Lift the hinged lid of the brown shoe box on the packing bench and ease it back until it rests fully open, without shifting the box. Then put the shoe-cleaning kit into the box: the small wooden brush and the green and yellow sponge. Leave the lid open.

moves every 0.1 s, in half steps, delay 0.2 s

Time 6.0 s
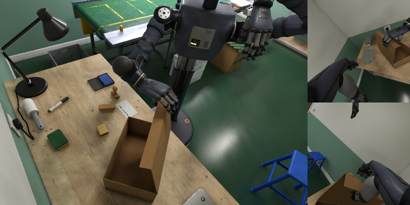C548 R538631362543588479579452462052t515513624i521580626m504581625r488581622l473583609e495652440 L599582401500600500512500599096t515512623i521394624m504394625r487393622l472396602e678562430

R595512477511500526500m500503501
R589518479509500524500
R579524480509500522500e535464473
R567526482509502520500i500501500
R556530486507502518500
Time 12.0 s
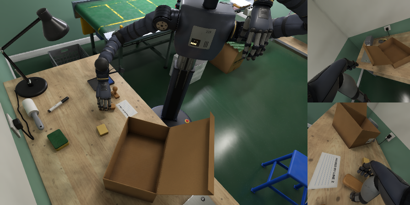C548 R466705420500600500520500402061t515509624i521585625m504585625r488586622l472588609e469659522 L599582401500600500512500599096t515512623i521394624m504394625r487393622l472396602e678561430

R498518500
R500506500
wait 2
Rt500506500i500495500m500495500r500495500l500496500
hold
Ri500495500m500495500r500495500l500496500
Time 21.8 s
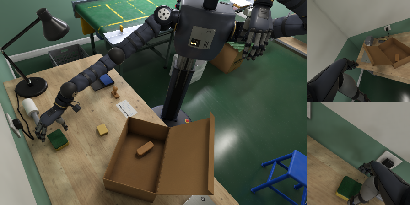C548 R414698363499598480428485432090t515494624i520599626m504599626r488599622l473596606e474649458 L599582401500600500512500599096t515512623i521394624m504394625r487393622l472396602e678562430

R502544502
R502536500
R500526500
hold
hold
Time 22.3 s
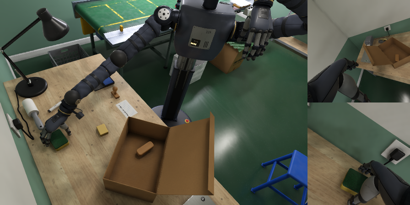C548 R415710364499598480427485433090t515494624i520599626m504599626r488599622l473596606e477651455 L599582401500600500512500599096t515512623i521394624m504394625r487393622l472396602e678562430

hold
R500500502
Rt500509500i501493500m500492500r500493500l500492503
Rt500512500i501490500m500489500r500490500l500488503
Rt500511500i500491500m500489500r500490500l500487502
Rt500511500i500491500m500488500r500490500l499492500
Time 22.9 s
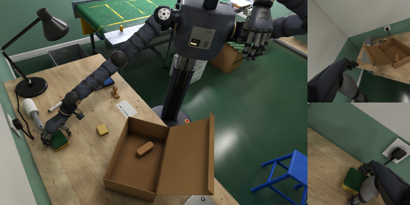C548 R415711364499598480427485433087t515496625i521598626m504598626r488598622l473595607e478650454 L599582401500600500512500599096t515512623i521394624m504394625r487393622l472396602e678562430

Rt500511500i500491500m500488500r500489500
Ri500491500m500495500r500490500
R500490500t500503500i500492500m500494500r500495499
R502472500t500498499i500497499r500497499
R506444496i500496499
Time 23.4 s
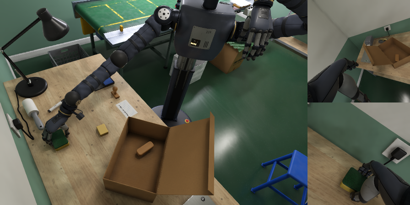C548 R415711364499598480427485433056t515511625i521583626m504581626r488581622l472580609e478650454 L599582401500600500512500599096t515512623i521394624m504394625r487393622l472396602e678562430

R514416494500498500500t500517499i500492499m500496499r500495500l500496500
R526402489500496500500t502537493i499483497m500491497e477492527
R543406481500494500500t504550486i499476495m501487496r500495500l500496500
R561422472500494500500t503539487m501487497r500493500l500495500
R579442464500492500500t501523493i500484497m500489499r500490500l500492500
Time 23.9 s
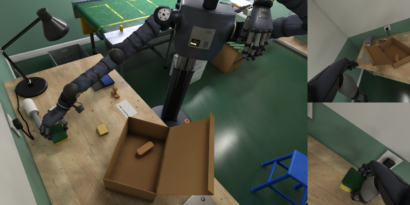C548 R418695362498598479428485433045t516516624i521576625m504577625r488577622l472577609e474651460 L599582401500600500512500599096t515512623i521394624m504394625r487393622l472396602e678562430

R591458461500492500500t499509498i500489498r500489500l501491500
R597468461500492498500t498502500i501492499m500494500r500491500l501492500
R599472463500492498500t498502500i500493499r500492499l501494500
R601476463500492500500t498503500i500495500
R601476461500492500500t498504500i500496500m500497500
